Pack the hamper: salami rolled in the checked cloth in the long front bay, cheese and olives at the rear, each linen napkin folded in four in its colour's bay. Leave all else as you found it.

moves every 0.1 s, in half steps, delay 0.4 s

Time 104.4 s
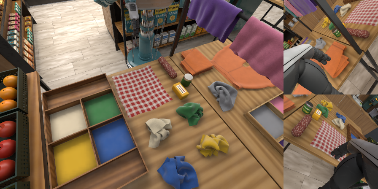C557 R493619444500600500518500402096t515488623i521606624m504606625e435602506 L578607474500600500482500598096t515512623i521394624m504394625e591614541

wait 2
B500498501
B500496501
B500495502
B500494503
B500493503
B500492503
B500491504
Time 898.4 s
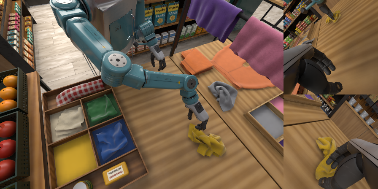C557 R569648303506599491557489419034t515522625i521571626m504571625e481583323 L529647390506600494429508570030t515476624i521430625m504431625e501642470

R501506493501512502500
R503508489503518501500
R504510487503524501500
R502512487503526501500
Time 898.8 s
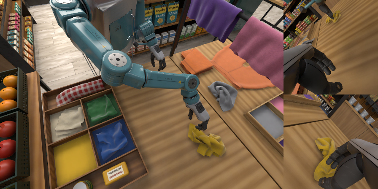C557 R570647302506599491556490418034t515522625i521571626m504571625e482583324 L529647390506600494429508570030t515476624i521430625m504431625e501642470

R503512492501526502500
R502514495501520502500
R501516497500514500500
R499516498500508500500
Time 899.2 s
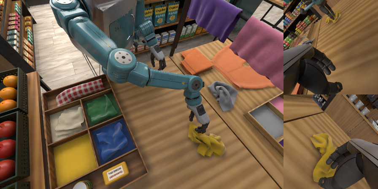C557 R570649300504600493544492411034t515522625i521571626m504571625e485584328 L529647390506600494429508570030t515476624i521430625m504431625e501642470

R500516500500506500500
R500514500
R501510502500502500500
hold
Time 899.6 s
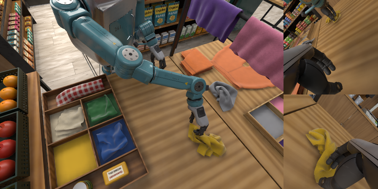C557 R570652299502600493532493405034t515522625i521571626m504571625e490586334 L529647390506600494429508570030t515476624i521430625m504431625e501642470

R500502500
hold
hold
hold
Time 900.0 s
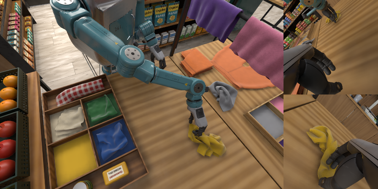C557 R570655299502600493529493405034t515522625i521571626m504571625e492588338 L529647390506600494429508570030t515476624i521430625m504431625e501642470

hold
R500504500
R500506500
R500506500
R502504499
R500506500
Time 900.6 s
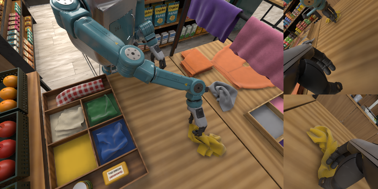C557 R570655299502600493529493405034t515522625i521571626m504571625e492588338 L529647390506600494429508570030t515476624i521430625m504431625e501642470

R500506500
R499508498
R499510498
hold
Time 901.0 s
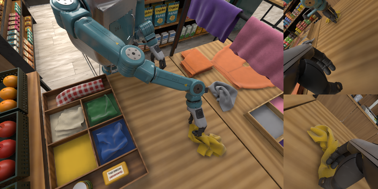C557 R570656299502600493529493405034t515522625i521571626m504571625e493589339 L529647390506600494429508570030t515476624i521430625m504431625e501642470

hold
Rt501500499
hold
Rt502500500
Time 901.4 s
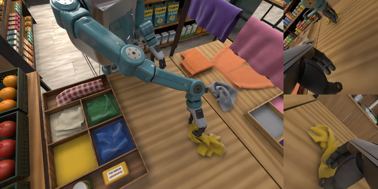C557 R570656299502600494529493405034t514522625i521571626m504571625e493589339 L529647390506600494429508570030t515476624i521430625m504431625e501642470

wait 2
R499508498500500500500
R499508498503500501500
R499508498504502503500
hold
R500506500500500500500t502501500
hold
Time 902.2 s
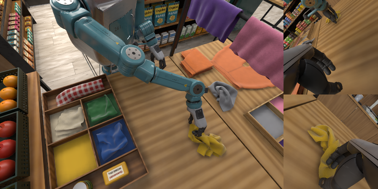C557 R570656299502600494530494405035t515522624i521571626m504571625e493589339 L529647390506600494429508570030t515476624i521430625m504431625e501642470

R500508500
Rt502501501
hold
hold
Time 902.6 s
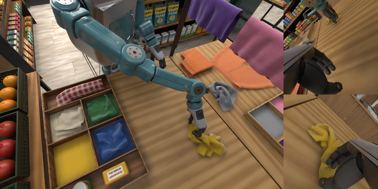C557 R570656299501600496529496404035t515522624i521571626m504571625e493589340 L529647390506600494429508570030t515476624i521430625m504431625e501642470

Rt502501500
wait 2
Rt501506500i500494500m500495500
hold
Ri500494500m500495500
Rt501507499i500494499m500495500
Rt501508499i500494500m500495500
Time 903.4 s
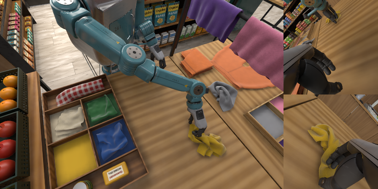C557 R570656299501600496529496404034t515522625i521571626m504571625e493589340 L529647390506600494429508570030t515476624i521430625m504431625e501642470

Ri500495500m500495500
Ri500495500m500495500
Rt501506500i500494500m500495500
Ri500495500m500495500
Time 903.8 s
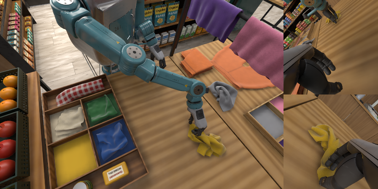C557 R571656299501600496529496404023t514525625i521563625m504564625e494589341 L529647390506600494429508570030t515476624i521430625m504431625e501642470

Rt501507500i500494500m500495500
Rt501508499i500494499m500495500
Rt501509499i500494499m500495500
Rt500508499i500495499m500495500
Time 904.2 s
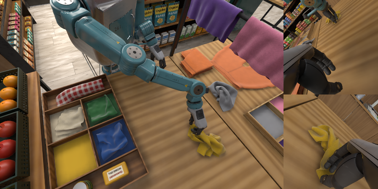C557 R571656299501600496529496404015t515529625i521557626m504559625e494589341 L529647390506600494429509570030t515476624i521430625m504431625e501642470

Rt500507500m500495500
Rt500506500m500495500
Rt500507500
Rt500509499
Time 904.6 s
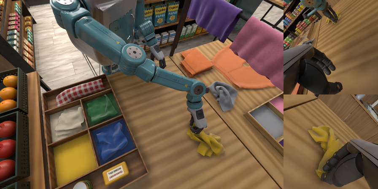C557 R571656299501600496529496404003t515534625i521550625m504553625e494589341 L529647390506600494429508570030t515476624i521430625m504431625e501642470

hold
R496510497t501509497i499495498m500498499
Rt501512495i499492497m501497498
Rt501513495i499491497m501496498
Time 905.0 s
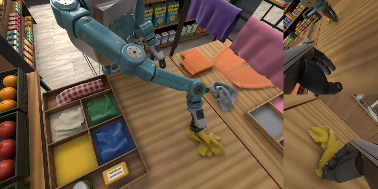C557 R571656299502600496529496404000t515538626i521549625m504547626e494589341 L529647390506600494429509570030t515476624i521430625m504431625e501642470

Rt501514495
Rt502521492i498487494m500495497
Rt503528487i497482491m500493495
Rm501493495
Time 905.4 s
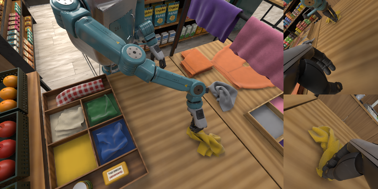C557 R571656299502600496529496405000t515541625i522549625m504546625e493589340 L529647390506600494429508570030t515476624i521430625m504431625e501642470

hold
Ri498482491m502494497
hold
hold
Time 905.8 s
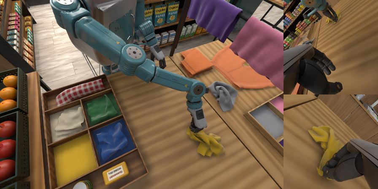C557 R571657299502600496529496404000t513543624i521548625m503544624e493589340 L529647390506600494429508570030t515476624i521430625m504431625e501642470

hold
hold
R500500500
R498496501
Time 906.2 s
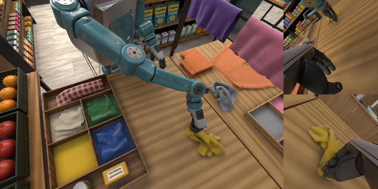C557 R570657299501600496529496404000t514543624i521548625m505545625e493589340 L529647390506600494429508570030t515476624i521430625m504431625e501642470

R496488502498500501500
R496480502497500499500
R496478502497500499500
R496478502
R497480504
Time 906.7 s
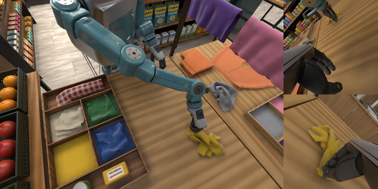C557 R570656299501600495529495404000t514543624i521548625m505545625e492588338 L529647390506600494429508570030t515476624i521430625m504431625e501642470

R497480504500500500500
R498482501497500499500t501500500i500501500m499505500
R499488503
R498494501t501505499i499497499m500502500
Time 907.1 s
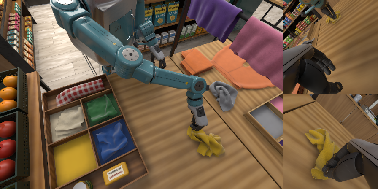C557 R569651300502600494529494405000t514543624i521548625m505545625e490586334 L529647390506600494429508570030t515476624i521430625m504431625e501642470

Rt502519493i498487495m500496498
hold
Rt502508497i499493497m500499499
Rt502504498i500496498m501500500
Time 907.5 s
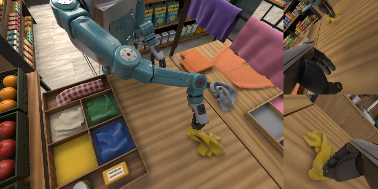C557 R569648300502600493529492405000t515543625i521551626m504549624e489585332 L529647390506600494429508570030t515476624i521430625m504431625e501642470

Rt502506498i500494498
Rt503517493i499488495m500496498
Rt503519492i498486494m500495497
Rt502514494i498489495m500497498
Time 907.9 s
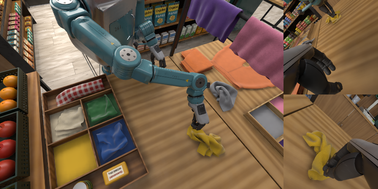C557 R569648300502600493529493405000t514544624i521551626m504549625e489585332 L529647390506600494429508570030t515476624i521430625m504431625e501642470

Rt503514494m501497498
Rt503516493i499487494m501496498
Rt504520491i499485493m500494497
Rt504521491i498484493m500494497
Rt503520491i496486494
Rt502512495i495493497m501496498
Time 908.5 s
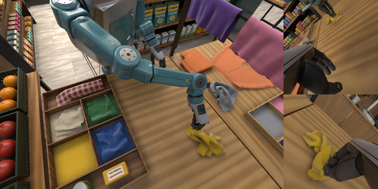C557 R569648300502600493529493405000t514545624i521551626m504549624e489585332 L529647390506600494429508570030t515476624i521430625m504431625e501642470

Rt502508496i496494497m501497498
Rt503509496i499491496m501496498
Rt503510496m501495498
Rt504513494i498489495m501494497
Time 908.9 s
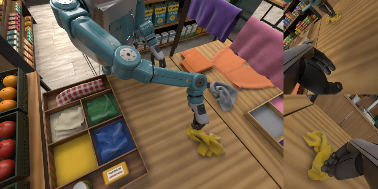C557 R569648300502600493529493405000t514551622i522548625m504549624e489585332 L529647390506600494429508570030t515476624i521430625m504431625e501642470

Rt503511494i497490495
Rt503510496i497491496m500495498
Rt503512494i498490495m500494497
Rt504513494i499489495
Rt504510496i500491496m501495498
Rt505511495i500490496
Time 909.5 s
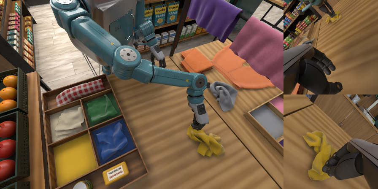C557 R569648300502600493529493405000t513551622i521547624m504550624e489585332 L529647390506600494429508570030t515476624i521430625m504431625e501642470

Ri500491496m502494497
Rt503508497i499493497m501495498
Rt503507497
Rt503509496i498492496
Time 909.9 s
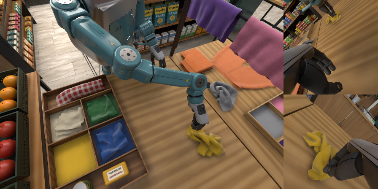C557 R569648300502600493529493405000t513551622i521547624m503550625e489585332 L529647390506600494429508570030t515476624i521430625m504431625e501642470

Rt503506497i498494497m501496498
hold
Rt504509496i499492496m501495497
Rt504513494i498490495m501494496
Rt504514494i498489495m501493497
Rt505515493i499488495m501492497
R503502501503498501500t506509496i501493497m501495498
R504504500505494502500t505492501i502506501m501505500
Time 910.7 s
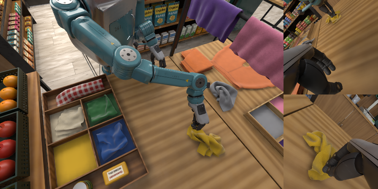C557 R569648300502600493529493405000t513551621i521547624m503550625e489585332 L529647390506600494429508570030t515476624i521430625m504431625e501642470

R507508501508490503500t504480503i501518501m502514500
R507510501508488503500t503478503m501515500
R504510500505490502500t503476505i500515502
R503512501503494501500i500509501m500506500
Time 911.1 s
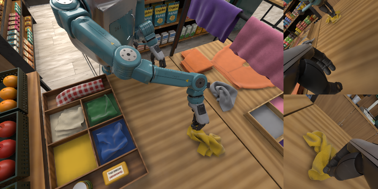C557 R569648300502600494530494405000t512551621i520547624m502551625e489585333 L529647390506600494429508570030t515476624i521430625m504431625e501642470

R500512500503498501500
R501512502t500498500
R500514500500498500500
R500514500
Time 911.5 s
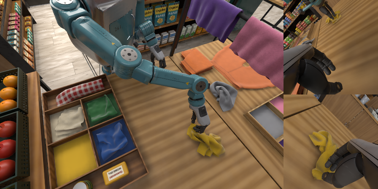C557 R570650300500600499537499407020t515530624i521564625m504566625e490586334 L529647390506600494429508570030t515476624i521430625m504431625e501642470

R500512500
R502510499
hold
hold
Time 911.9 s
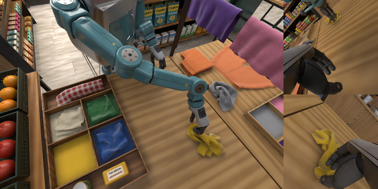C557 R571653301500600500539500408026t515527624i521567625m504568625e490587335 L529647390506600494429508570030t515476624i521430625m504431625e501642470

hold
hold
hold
R500500500
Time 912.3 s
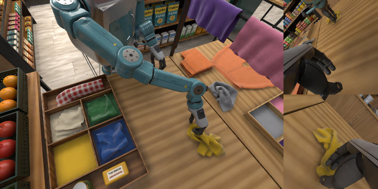C557 R571655301500600500539500408026t515527624i521567625m504568625e491588336 L529647390506600494429508570030t515476624i521430625m504431625e501642470

R500504500
R500506500
R500508500
R500506500
R500506500
R500508500
R498508501
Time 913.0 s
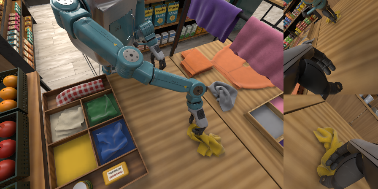C557 R571656301500600500539500408026t515527624i521567625m504568625e491588337 L529647390506600494429508570030t515476624i521430625m504431625e501642470

R498510501
Rm501500501
Ri501501500
R498510501501498502500t500499500
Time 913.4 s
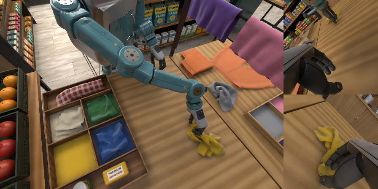C557 R571657301500600500539500408025t515527624i521567625m504567625e491589337 L529647390506600494429508570030t515476624i521430625m504431625e501642470

hold
hold
Rm500501501
hold
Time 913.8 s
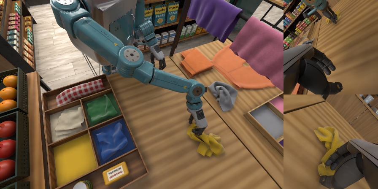C557 R571657301500600500539500408026t515527624i521567625m504567625e492589338 L529647390506600494429508570030t515476624i521430625m504431625e501642470

hold
Rm500502501
hold
hold
Ri499501500m499502501
R498508501t499499500
hold
R498508501
Ri500500501m500503502
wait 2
Rt500501500i501497500m500500501
Rt500505500i501493499m500495500
R498510501i500493499m500495500
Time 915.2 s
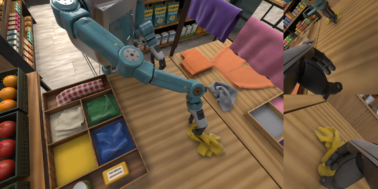C557 R571657301500600500540500408026t515526624i521567626m504567625e492589338 L529647390506600494429508570030t515476624i521430625m504431625e501642470

Rt500504500i500494500m500495500
Rt500504500i500495500m500495500
Rt500504500i500495500m500496500
Rt500504500i500494500m500495500
Rt500505500i500495500m500496500
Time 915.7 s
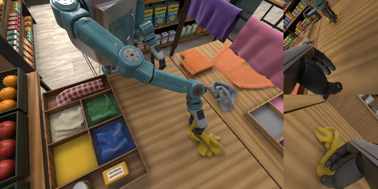C557 R571657300500600499539499408019t515529624i521562625m504563625e492589338 L529647390506600494429508570030t515476624i521430625m504431625e501642470

Rt501505500i500494500m500496501
Rt500505500i500494499m500495500
Rt500506500i500493498m500495500
R498508501t500506500m500495500
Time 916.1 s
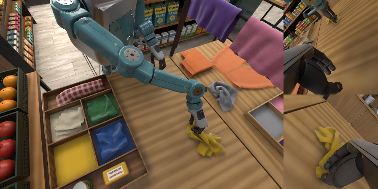C557 R571657301500600500540500408008t515533624i521555626m504556625e492589338 L529647390506600494429508570030t515476624i521430625m504431625e501642470

Rt501507499m500495500
R497510499t501509499
hold
Rt501509499
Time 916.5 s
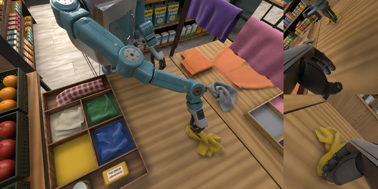C557 R571657301500600500540500408000t514537625i521548625m504551625e492589338 L529647390506600494429509570030t515476624i521430625m504431625e501642470

Rt501508497m501498499
Rt502513496i499493498m501497499
R496508497t502515495i498491497m501496498
hold
